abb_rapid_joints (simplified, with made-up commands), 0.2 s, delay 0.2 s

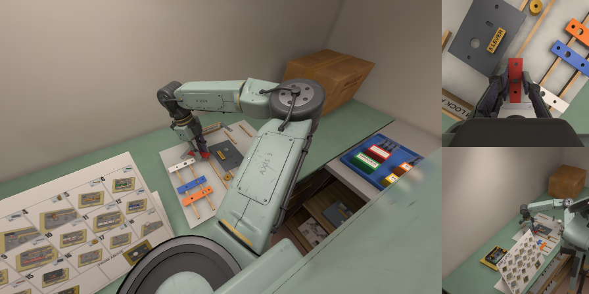R joints 68 110 -99 106 -72 96 1, 628 -178 49, -27 -18 -95, -54 84 0, 26. Torso joints 615. Base. Head -30 48. Camera 224 -39 543, 58 -34 -74, -50 -87 0
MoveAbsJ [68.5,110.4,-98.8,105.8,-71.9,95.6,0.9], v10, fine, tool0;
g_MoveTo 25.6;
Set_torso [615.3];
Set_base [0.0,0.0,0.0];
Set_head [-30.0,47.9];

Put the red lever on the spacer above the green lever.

MoveAbsJ [65.7,109.9,-98.9,103.4,-73.2,95.9,-3.5], v60, fine, tool0;
g_MoveTo 19.9;
Set_base [-0.1,0.0,0.0];
